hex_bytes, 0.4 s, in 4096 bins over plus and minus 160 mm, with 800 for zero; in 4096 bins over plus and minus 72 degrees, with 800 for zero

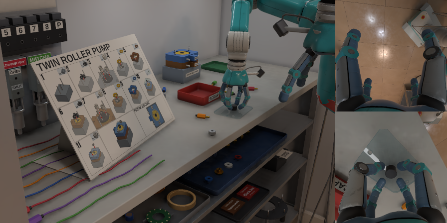R 228 459 1209, 0 100 0, -57 1 -82, 35, tips 0 -24 123, 24 0 123, 0 24 123, -24 0 123. L 274 218 630, 0 100 0, -19 0 98, 126, tips 0 73 123, 73 0 123, 0 -73 123, -73 0 123. Base. Camera 484, 0 37 93, 100 -1 0

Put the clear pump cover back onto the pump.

8007FF838800800800B9E800800800800800800800800800800800800800800800800800800000800800800800800800800800800800800800800800800
